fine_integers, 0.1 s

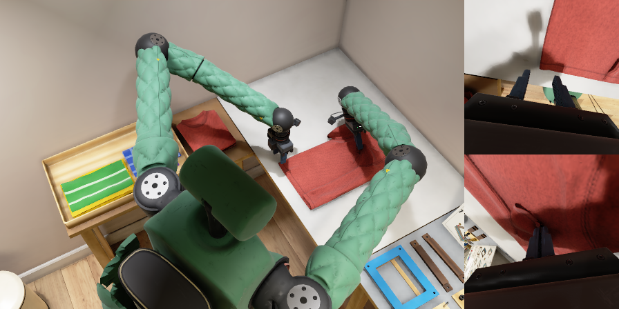R 877 40 32, -18 -50 -85, 55 66 -51, 3. L 618 237 61, -2 -3 -100, -35 -94 4, 44. Base. Camera -273 -394 1620, 41 41 -82, 67 -74 -4
87740,3984,3187,-9554,-28550,8657,253,61783,23656,6052,30559,-5463,-193,4392,0,0,0

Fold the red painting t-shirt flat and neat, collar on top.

87681,3764,3028,-9495,-28469,8743,145,61783,23656,6056,30552,-5462,-192,4392,2,7,5
